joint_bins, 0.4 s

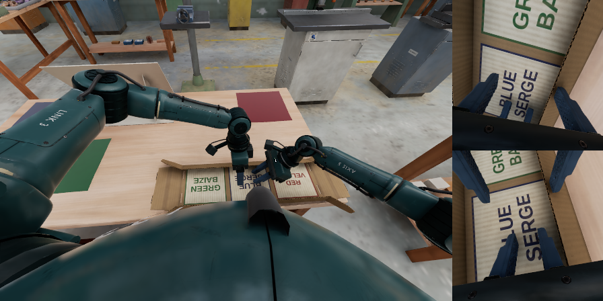R joints 47 33 -72 86 -89 60 -66, 425 -41 18, -14 61 -78, 97 23 1, 30. L joints 81 17 -109 86 93 -66 -7, 417 24 44, -15 -9 -98, 96 24 -17, 81. Torso joints 483. Base. Head 10 52. Camera 101 14 564, 61 11 -79, 17 -98 0

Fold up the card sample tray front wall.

128 128 128 128 128 128 128 70 139 128 124 129 122 129 131 185 128 128 128 128 128 128
